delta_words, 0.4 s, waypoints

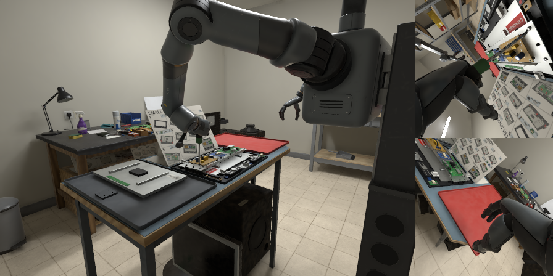R 505 186 1374, 0 100 0, -98 0 22, 63, tips 16 7 123, 27 86 125, 6 86 125, -16 86 121. L -60 181 966, -39 18 90, -91 -23 -34, 29, tips 17 6 124, 24 -40 68, 6 -39 65, -13 -38 59. Base. Camera 370, 0 22 98, 100 1 0

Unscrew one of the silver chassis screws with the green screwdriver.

R right 0 close 1t500501500i500499500m500501500r500500500 L right 19 up 1 away 5 cw 18 open 1t500500500i500499498m500498496r500499500 B500500500
